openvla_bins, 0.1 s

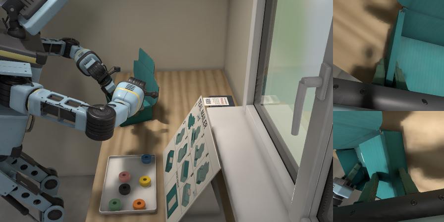R -149 -10 1594, -12 42 90, 34 87 -36, 45. L -236 -67 1801, 50 62 60, 39 46 -80, 13. Base. Camera 876, -2 -86 -51

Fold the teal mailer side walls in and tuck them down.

128 128 129 121 138 120 104 128 128 128 128 128 128 29 128 128 128
